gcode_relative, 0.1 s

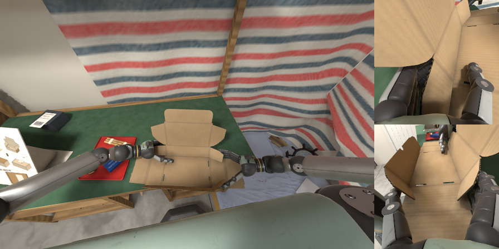R 321 -219 783, 21 93 -31, 98 -22 0, 126, tips 0 -81 142, 23 79 144, 0 78 144, -23 78 144. L 479 26 776, 14 -94 -32, -96 -4 -29, 60, tips 0 73 145, 23 2 143, 0 -5 146, -23 -3 145. Base. Head -10 50. Camera 127 -14 1378, 63 -11 -77, -17 -99 0

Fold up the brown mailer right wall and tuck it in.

T1 G91 G1 X-0.4 Y3.5 Z-0.2 A0.0 B0.0 C0.0 S120.4
T1 M100 (thumb) 0.0 2.2 -0.2
T1 M100 (index) 0.0 4.7 -2.2
T1 M100 (middle) 0.0 -3.4 -0.2
T1 M100 (ring) 0.0 -2.7 -0.2
T2 G91 G1 X0.0 Y0.0 Z0.0 A0.0 B0.0 C0.0 S64.0
T2 M100 (thumb) 0.0 0.6 1.0
